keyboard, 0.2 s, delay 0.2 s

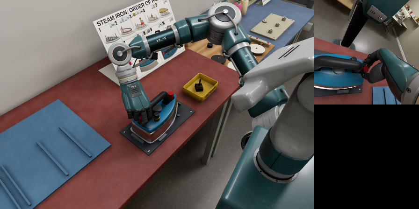R -49 602 510, 0 100 0, 46 0 -89, 13, tips 15 31 124, 24 58 125, 6 59 126, -10 40 60, -21 40 54. Base. Camera 707, 0 72 69, 100 0 0

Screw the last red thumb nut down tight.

> a1 e8 x13
